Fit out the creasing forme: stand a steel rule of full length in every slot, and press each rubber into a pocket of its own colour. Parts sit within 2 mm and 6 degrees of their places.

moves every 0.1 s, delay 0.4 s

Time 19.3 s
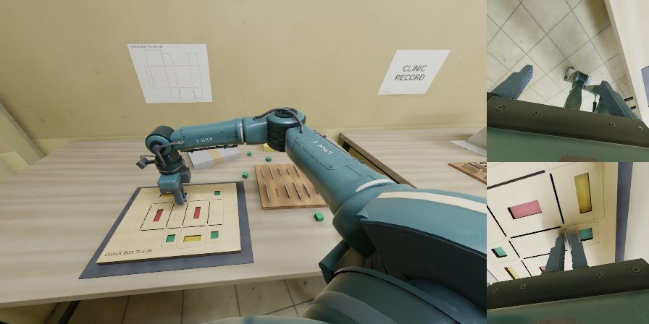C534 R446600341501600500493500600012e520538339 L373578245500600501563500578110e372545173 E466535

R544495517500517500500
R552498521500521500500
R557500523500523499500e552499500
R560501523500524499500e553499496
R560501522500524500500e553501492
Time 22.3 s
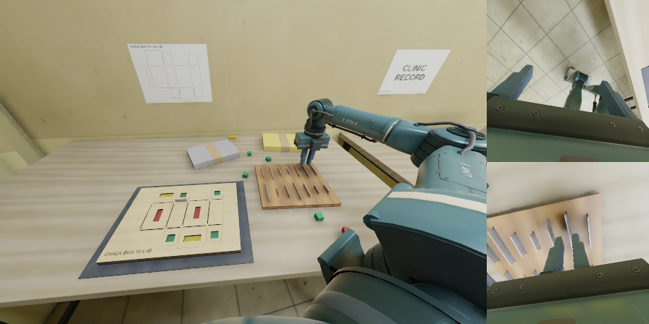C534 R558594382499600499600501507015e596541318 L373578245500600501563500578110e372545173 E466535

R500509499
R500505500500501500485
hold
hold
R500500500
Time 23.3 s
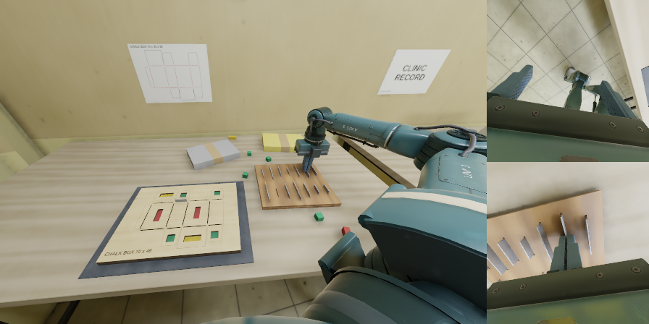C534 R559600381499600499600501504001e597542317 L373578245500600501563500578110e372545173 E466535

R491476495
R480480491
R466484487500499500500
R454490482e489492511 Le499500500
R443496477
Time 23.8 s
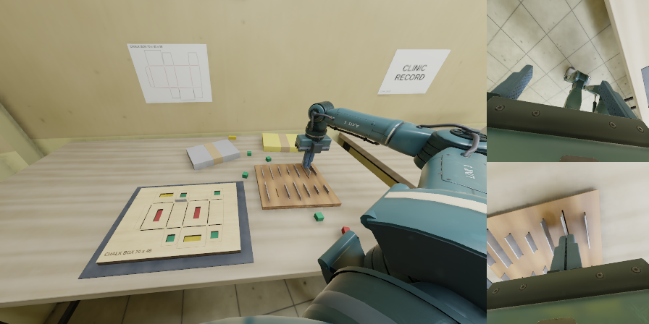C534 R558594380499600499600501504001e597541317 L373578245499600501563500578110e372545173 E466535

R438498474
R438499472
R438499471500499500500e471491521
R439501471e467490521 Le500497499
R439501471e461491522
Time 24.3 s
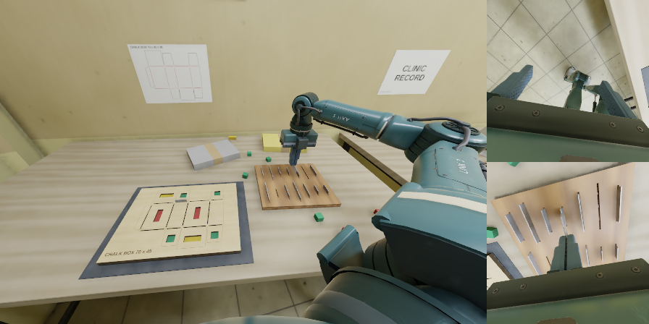C534 R539588373500600500600500505001e593539321 L373578245500600501563500578110e372545173 E466535

R439500472e457492521
R439499472e453491519
R438501472e448493517
R440501472e446494513
R439499472499499501500e443495509
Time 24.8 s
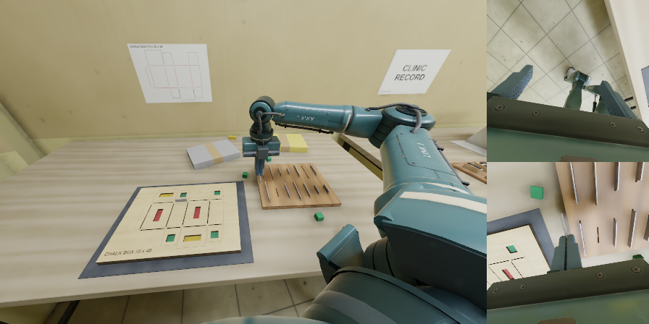C534 R506587357500600500600500506001e576534333 L373578245499600501563500578110e372544173 E466535

R437499472e439494504
R435502473e435496499
R440505475e440501495
R448508478
R460510483501499501500
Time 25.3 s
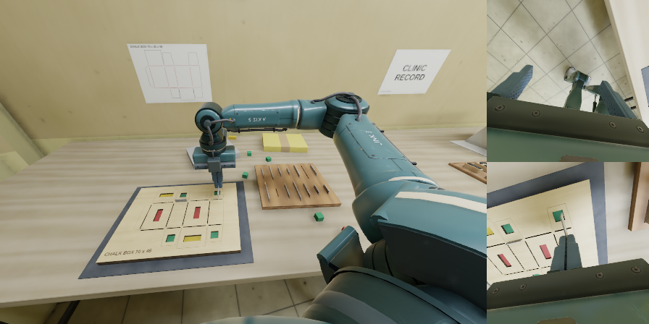C534 R473587343500600499600500506001e548531341 L373578245499600501563500578110e372544173 E466535

R474509490
R486508495
R495506499
R499504501
hold
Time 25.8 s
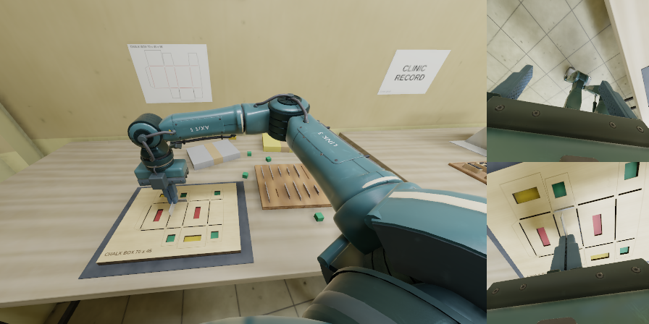C534 R444590330500600499600500507001e518531338 L373578245499600501563500578110e372544173 E466535

hold
hold
R501501500
R501503500
R501505500
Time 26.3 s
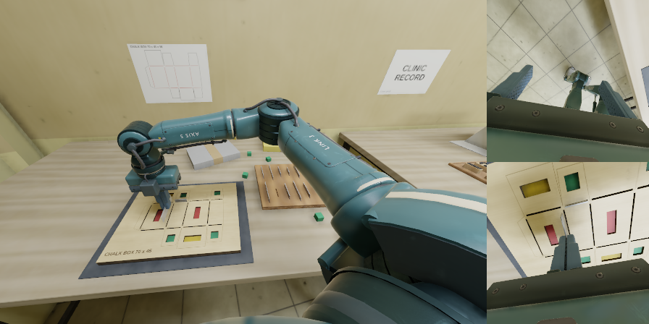C534 R440593329499600500600501508001e515533337 L373578245500600501563500578110e372544173 E466535

R501506500
R501506500
R500506500
R500505500
R501505500
R501505500
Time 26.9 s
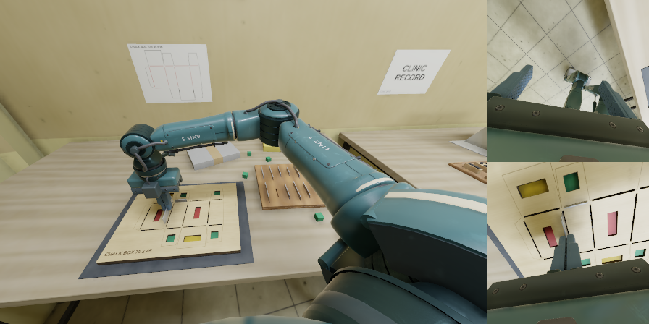C534 R440595329499600500600501508001e515533338 L373578245500600501563500578110e372544173 E466535

R500505499
R500505499
R501506500
R501506501
R501506501
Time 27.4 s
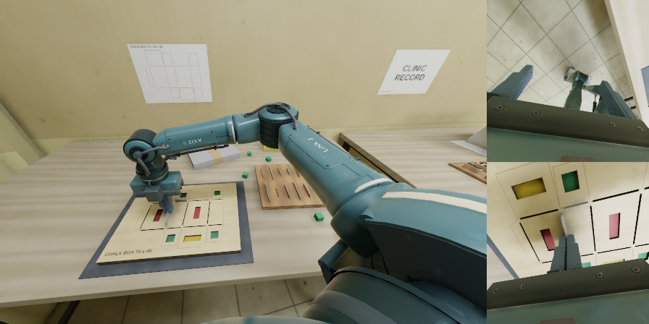C534 R440598329499600500600501508001e515535338 L373578245500600501563500578110e372544173 E466535

R501504501
R501502500
hold
hold
R500500500500500500500
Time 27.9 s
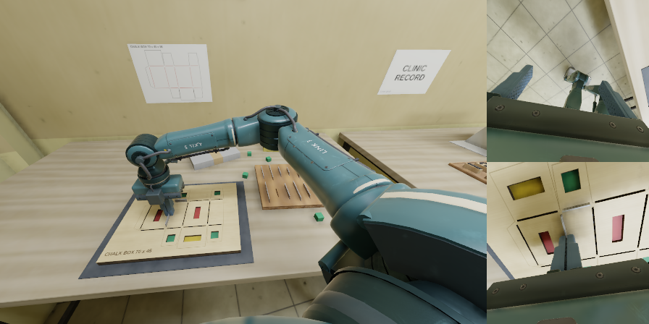C534 R440601329499600500600501508001e515536338 L373578245500600501563500578110e372544173 E466535

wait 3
R500500500500500500514
R500500500500500500511
hold
hold
R500497500
R501488499500500499500
R504481500500500499503
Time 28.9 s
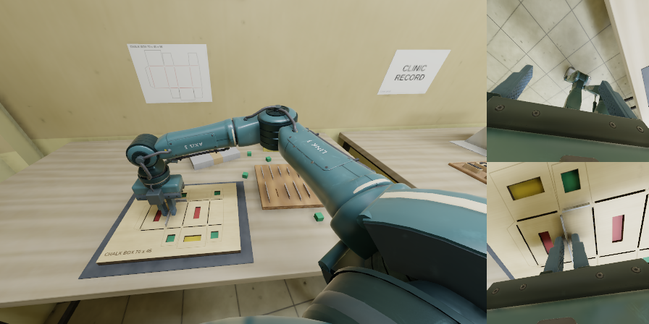C534 R440601329499600499600501507012e515536338 L373578245500600501563500578110e372544173 E466535

R509480504
R517483510
R529488514
R541494519500501500500
R550500526
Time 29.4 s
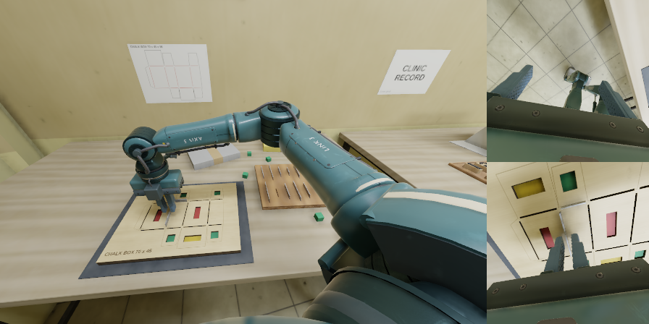C534 R442595329500600500600500507015e516534338 L373578245500600501563500578110e372544173 E466535

R556503530
R560503530
R560502529
R559501530e554502491
R559501531500501499500e552501487
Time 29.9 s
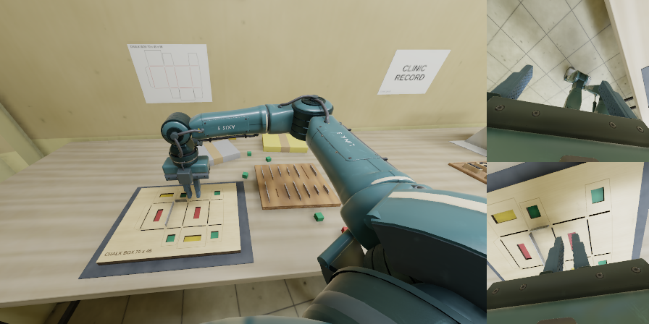C534 R462592339499600500600501507015e534532341 L373578245500600501563500578110e372544173 E466535

R558500531
R559499533
R559499532
R560500530500501500500
R560501529
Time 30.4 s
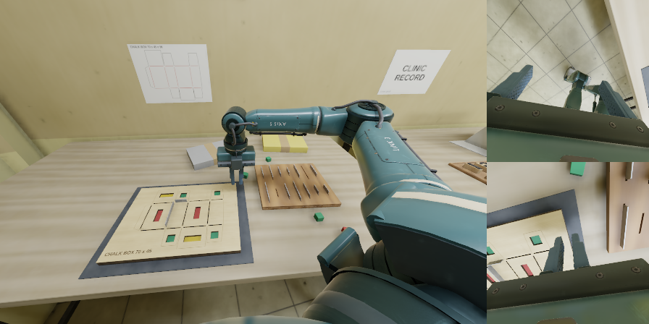C534 R493592355500600500600500506015e564534338 L373578245500600501563500578110e372544173 E466535

R558501528
R549501525
R539501521
R528502515
R517502508
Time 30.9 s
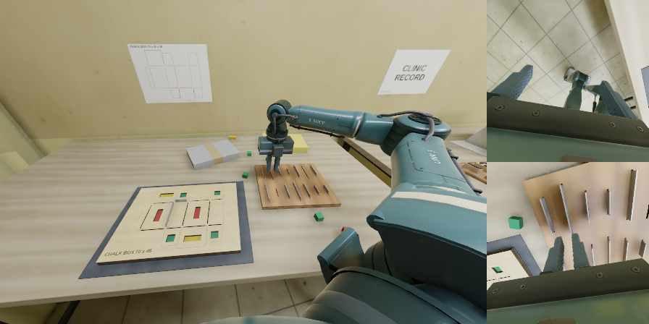C534 R525592371499600499600501505015e585538328 L373578245500600501563500578110e372544173 E466535

R507501503
R502500501
hold
hold
hold
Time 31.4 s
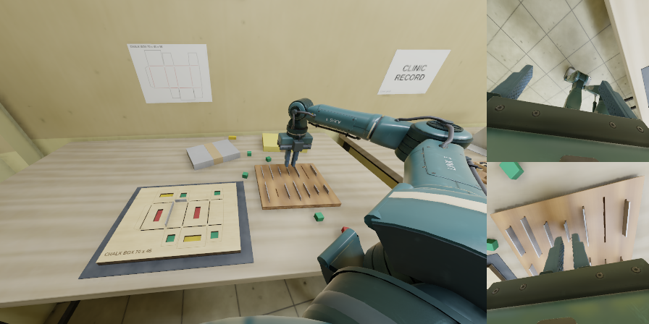C534 R542593379499600499600501505015e591540323 L373578245500600501563500578110e372544173 E466535

hold
R498500500
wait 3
R499506500500501500500
R498511500
R499514500
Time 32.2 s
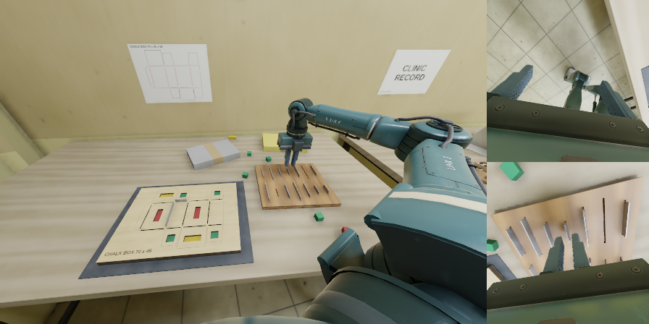C534 R541593379500600500600500505015e591540323 L373578245500600501563500578110e372544173 E466535

R500513499
R501510499
R501507500500500500485
hold
hold
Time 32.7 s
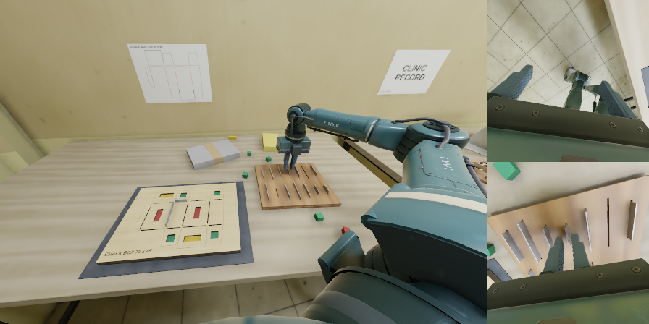C534 R541597379500600499600500504015e590540323 L373578245500600501563500578110e372544173 E466535

R500500500
R500499500
R500489501
R500479501e499494500
R495477498500496500500e498492501
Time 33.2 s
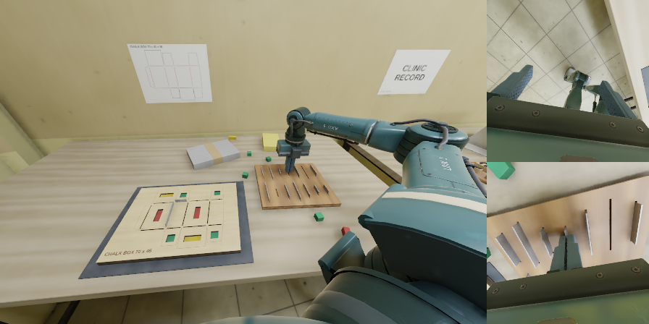C534 R541600379500600499600500504001e591541323 L373578245500600501563500578110e372544173 E466535

R487480494500492500500
R475484488500484500500
R465488482500477500500
R456494475500470500500
R451499471499466500500
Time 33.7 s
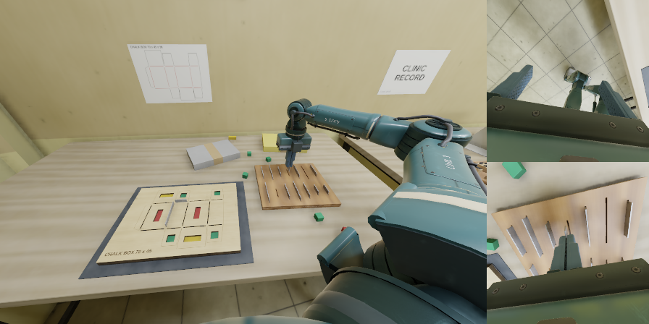C534 R540592379500600500600500508001e590539323 L373578245499600501563500578110e372544173 E466535

R448501470499464500500
R446502471500463500500e471493517
R446501473500464500500e467490517
R446499474500464500500
R446501472500464500500
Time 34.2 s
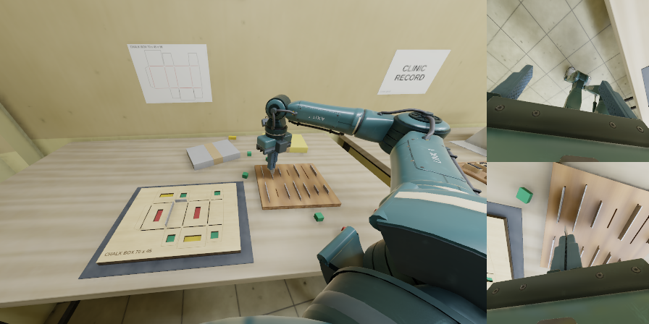C534 R519588367500600499584500555001e584537328 L373578245499600501563500578110e372544173 E466535

R448504471500464501500
R455507474499468501500
R462509479499474500500
R472508485500482500500
R482507490500488501500
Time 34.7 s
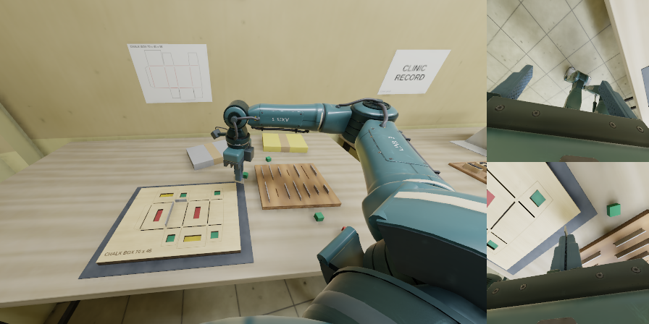C534 R490589352501600500530500595001e565533337 L373578245499600501563500578110e372544173 E466535

R492506496
R498505499
R501503500500500500500
R501501500
hold
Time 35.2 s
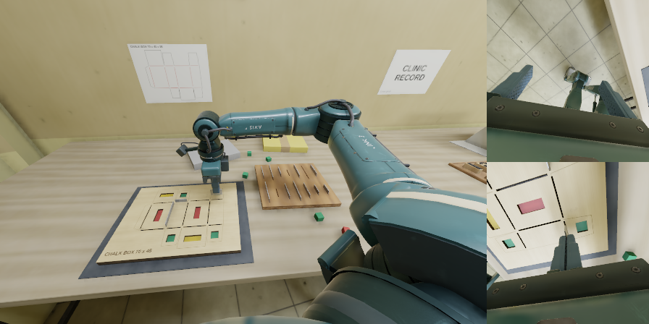C534 R475593344501600500493501600001e549535341 L373578245499600501563500578110e372544173 E466535

hold
R500501500
R501503500
R501505499
R501505499
R500505500
R500505500
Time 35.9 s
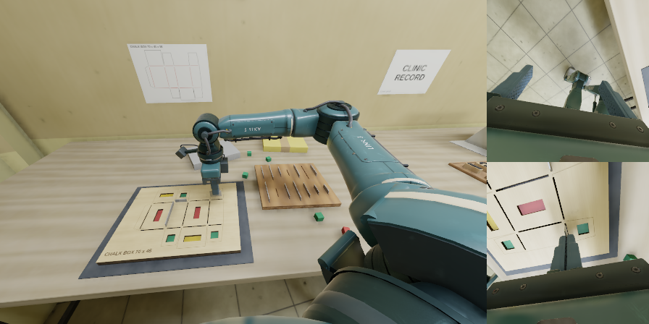C534 R475594344501600500493501600001e549535341 L373578245500600501563500578110e372544173 E466535

R500505500
R500504500
R500504500
R500505500
R500506500
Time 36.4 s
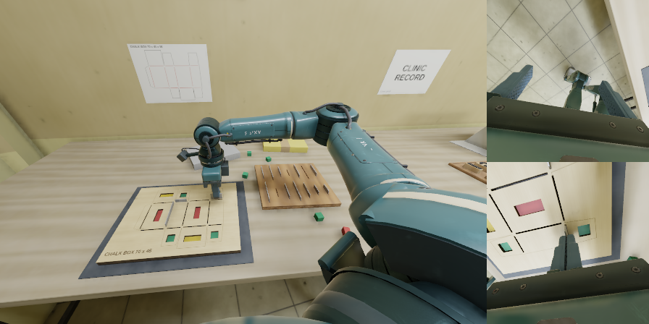C534 R475597344501600500493501600001e549536341 L373578245500600501563500578110e372544173 E466535

R500506500
R500505500
R500505499
R500504499
hold
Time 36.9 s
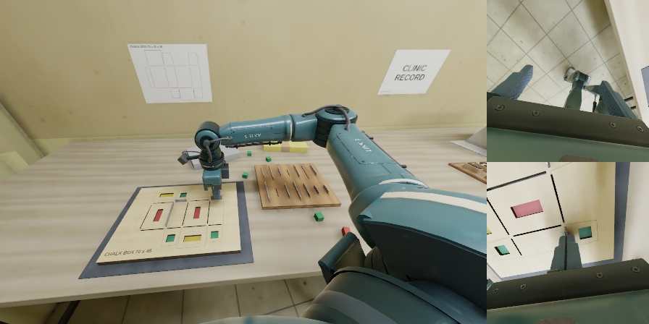C534 R475599344501600499493501600001e549538342 L373578245500600501563500578110e372544173 E466535

hold
R500500500500500500500
hold
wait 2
R500500500500500500514
R500500500500500500511
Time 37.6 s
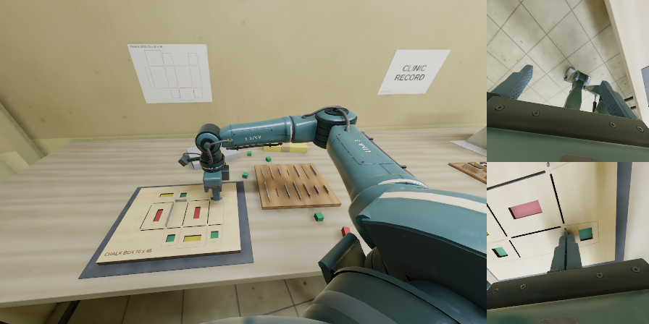C534 R475600344500600500493500600001e549538342 L373578245500600501563500578110e372544173 E466535

hold
hold
R500497500
R500491499
R503485499500502499503
R509483501500506499500
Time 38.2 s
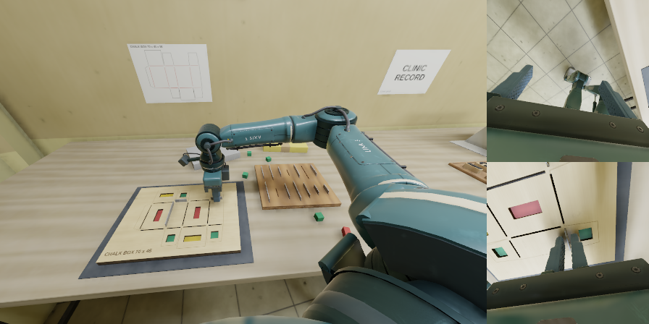C534 R475600344500600500493500600012e549538342 L373578245500600501563500578110e372544173 E466535

R518485503500512500500
R532487505500521500500
R545491507500530500500
R556496510500538500500
R564500512500542500500
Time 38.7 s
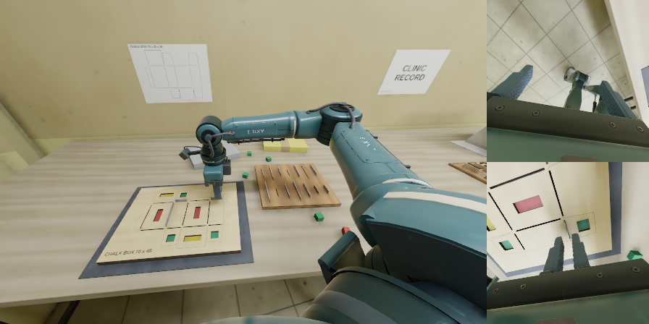C534 R478594344501600500499500600015e551536341 L373578245500600501563500578110e372544173 E466535

R568502511499543500500
R569502509499544500500
R568501508500544499500
R563501508500542499500
R553502508500536499500
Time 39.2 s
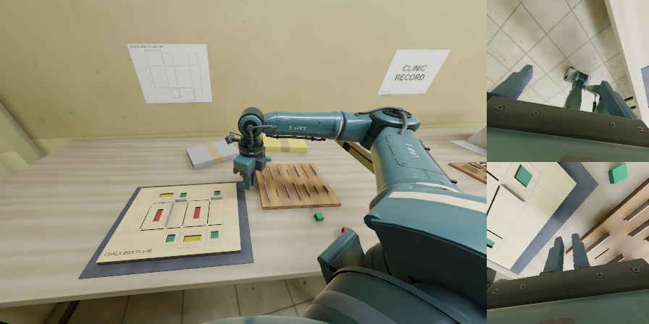C534 R505591348500600500559500581015e575537334 L373578245500600501563500578110e372544173 E466535

R541504507500529499500
R527504504500520500500
R516503502500512500500
R507502501500505499500
hold
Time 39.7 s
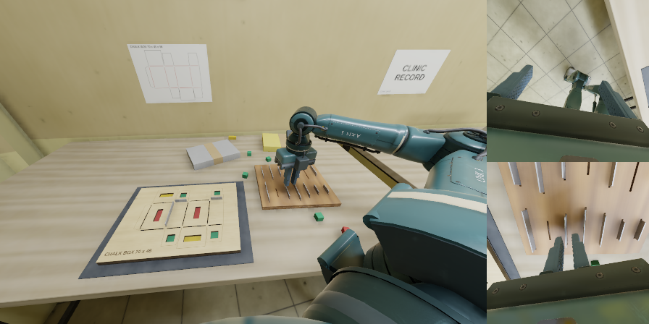C534 R537592352500600499598500520015e599542314 L373578245500600501563500578110e372544173 E466535

hold
hold
R499505500
R499510499
R500512499
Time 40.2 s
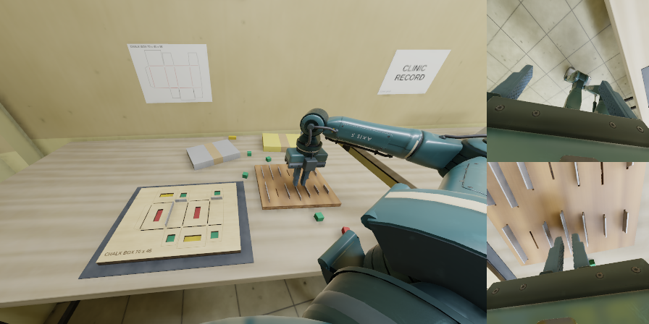C534 R543594353500600499600500504015e603543309 L373578245500600501563500578110e372544173 E466535

R500512499
R500510499
R501508499500500500485
hold
R500501500
hold
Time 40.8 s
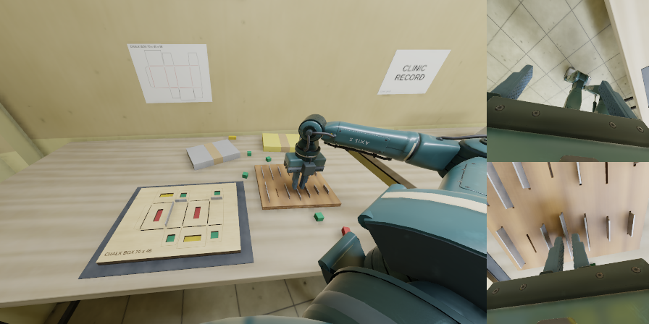C534 R543598353500600499600500504015e603543309 L373578245500600501563500578110e372544173 E466535

R500498500
R500489500
R498480500
R493477498
R486479495
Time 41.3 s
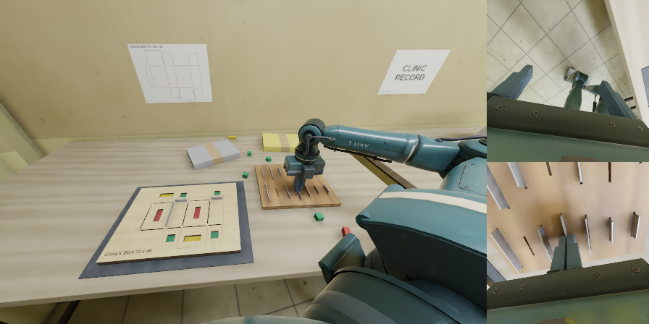C534 R543600352500600499600500504001e604543309 L373578245500600501563500578110e372544173 E466535

R474483492500499500500
R462488488
R451494486e473490529 Le499500500
R445498484e465487533
R443498483500499500500
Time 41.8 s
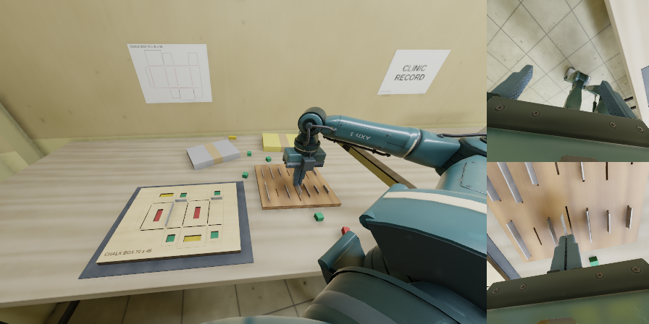C534 R541592352500600499600500504001e602542311 L373578245499600501563500578110e372544173 E466535

R444499482
R444500482
R442501483499499501500
R441503484e445491522
R443506484
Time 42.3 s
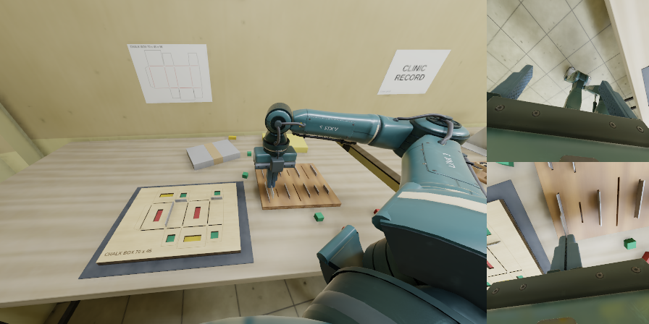C534 R514588344501600500600500505001e587537326 L373578245499600501563500578110e372544173 E466535

R448509484
R457510486500499501500
R470509491
R481507494
R491505497
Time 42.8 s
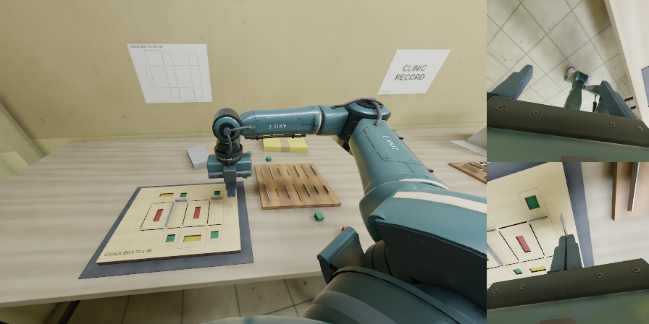C534 R484589335500600499600500507001e559533339 L373578245499600501563500578110e372544173 E466535

R497504500
hold
hold
hold
hold
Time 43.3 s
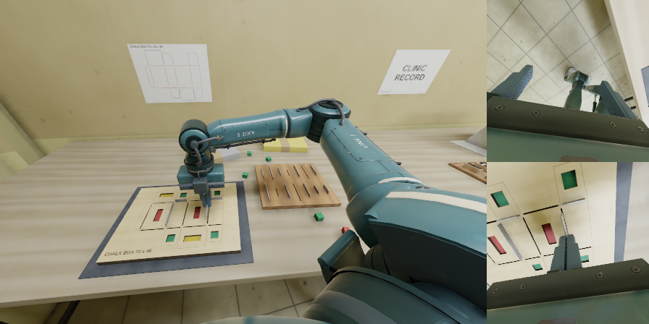C534 R469593330500600499600500507001e544534342 L373578245499600501563500578110e372544173 E466535

hold
hold
hold
R501500500
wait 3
R500501500
R499503500
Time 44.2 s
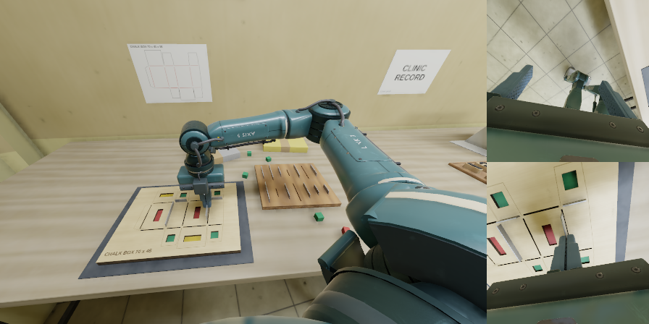C534 R469594330500600499600501507001e544535342 L373578245500600501563500578110e372544173 E466535

R499505501
R499505501
R499504501
R499504500
R499505500
R500505500
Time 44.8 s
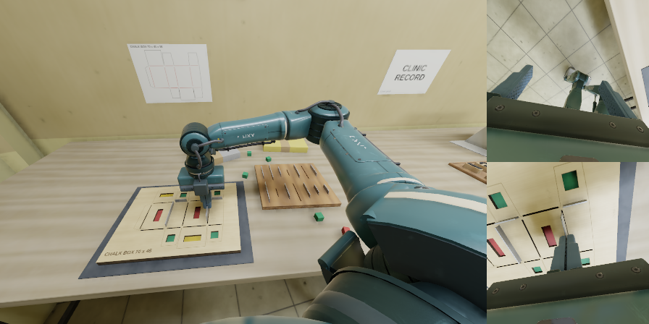C534 R469595331500600499600500507001e544535342 L373578245500600501563500578110e372544173 E466535

R500504499
R500504499
R500505500
R499506500
R499507500
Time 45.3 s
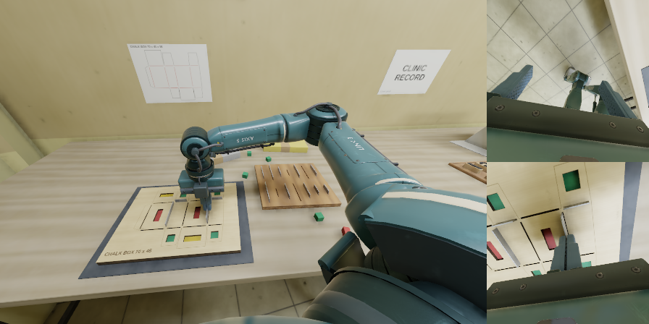C534 R469598331500600499600501507001e543536342 L373578245500600501563500578110e372544173 E466535

R499505500
R500503500
hold
R499502500500500500500
hold
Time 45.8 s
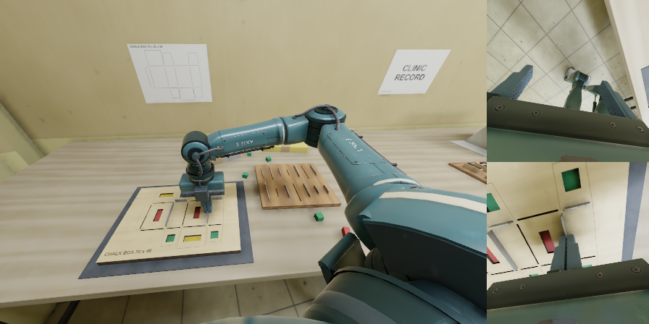C534 R469601331500600499600500507001e543538342 L373578245499600501563500578110e372544173 E466535

hold
R500500500
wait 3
R500500500500500500515
R500500500500500500511
hold
hold
R500497500
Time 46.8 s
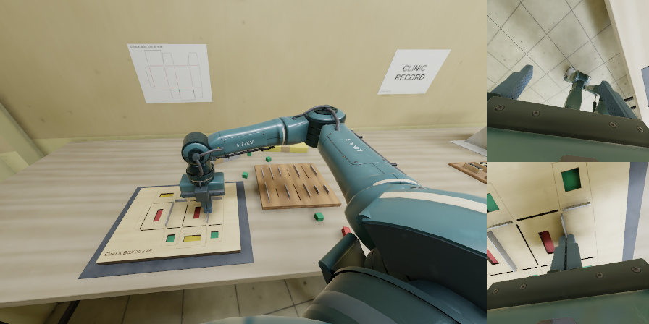C534 R469601331500600499600500507001e543538342 L373578245500600501563500578110e372544173 E466535

R500489501
R503482501500500500503
R508482503
R517486505
R529490508
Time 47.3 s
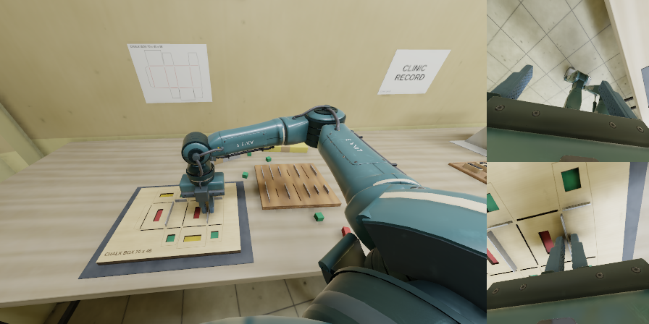C534 R469600331500600499600500507012e543538342 L373578245500600501563500578110e372544173 E466535

R543494511500501500500
R556497514
R565499516
R567500516
R567501517500501499500
